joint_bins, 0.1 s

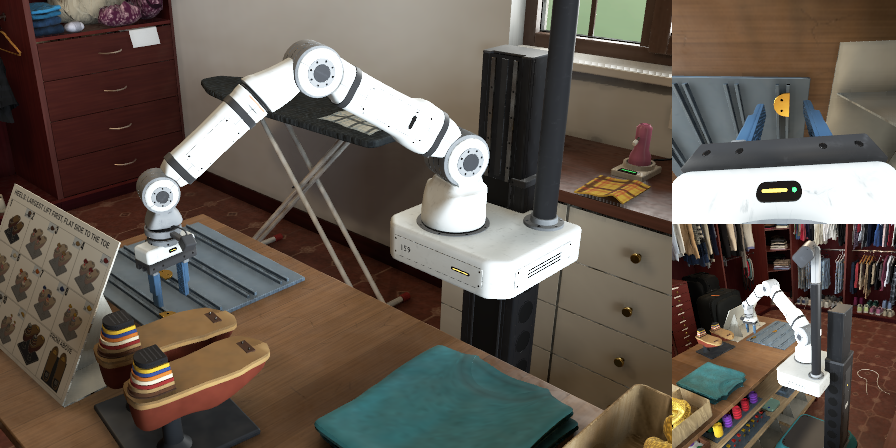R joints 19 51 77 -1 53 66, 674 -212 81, -1 -1 -100, 100 10 -1, 52. Torso joints 505. Base. Camera 1305 980 806, -61 -68 -41, -74 68 -2

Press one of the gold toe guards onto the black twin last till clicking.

130 130 126 128 128 131 119 128 128 128 128
